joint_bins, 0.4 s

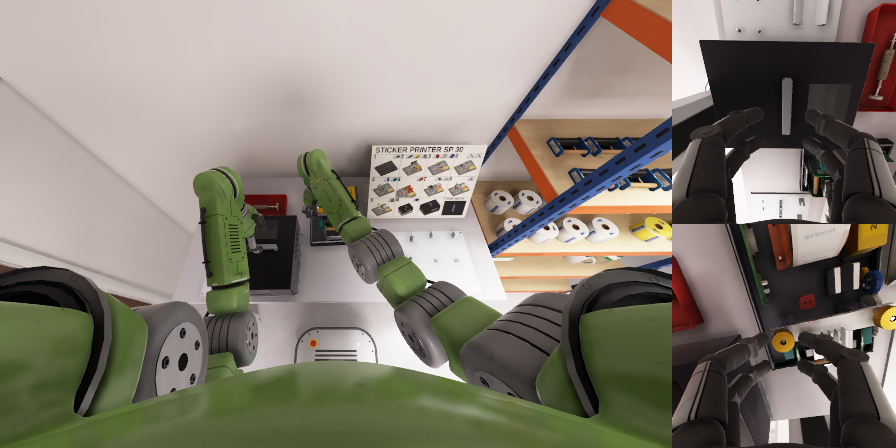R joints -29 25 32 40 139 119 -94, 553 63 114, 0 0 -100, -14 -99 0, 32, tips 18 -24 147, 18 24 147, -18 24 147, -18 -24 147. L joints 10 -38 82 71 116 152 -73, 409 253 197, 0 0 -100, 100 0 0, 46, tips 18 31 147, 18 -31 147, -18 -31 146, -18 31 147. Torso joints 848. Base. Head 0 60. Camera 100 2 827, 50 0 -87, 0 -100 0

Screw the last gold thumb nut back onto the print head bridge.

129 126 131 127 128 128 105 65 128 128 128 128 128 128 128 128 128 128 128 128 128 128 128 128 128 128 128 94 128 128 128 128 128 128 128 128 128 128 128 128 128 128 128 128 128 128
